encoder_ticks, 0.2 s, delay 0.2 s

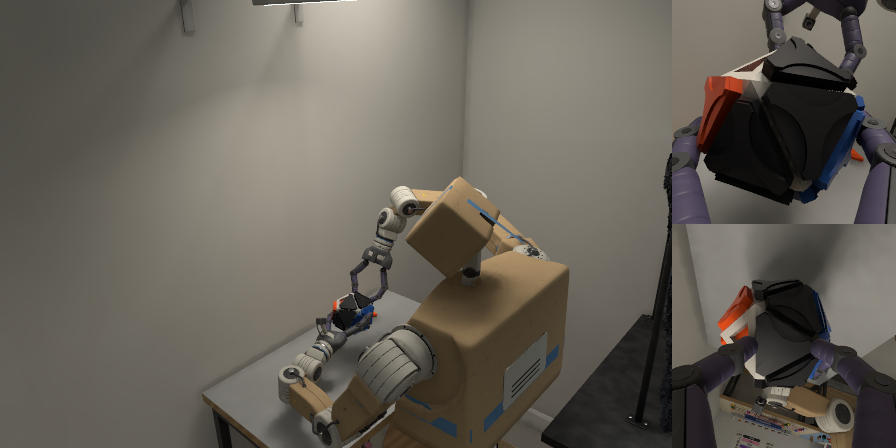R joints 108 31 -90 91 -69 22 -39, 454 -117 201, 8 47 -88, -94 -24 -22, 43, tips 0 -30 146, 0 30 146. L joints 31 -3 -7 68 -69 8 110, 457 -61 152, 20 -96 17, -96 -16 23, 115, tips 0 63 149, 0 -69 147. Torso joints 467. Base. Camera -529 935 1020, 67 -64 -38, -71 -70 -5
3282,2405,1019,3087,1265,2303,1604,43,0,-30,146,0,30,146,2395,2014,1966,2818,1259,2142,3297,115,0,63,149,0,-69,147,467,0,0,2048

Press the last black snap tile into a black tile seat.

3283,2410,1021,3090,1264,2303,1605,28,0,-21,144,0,17,144,2395,2010,1966,2822,1263,2139,3300,100,0,32,150,0,-25,151,467,0,0,2048
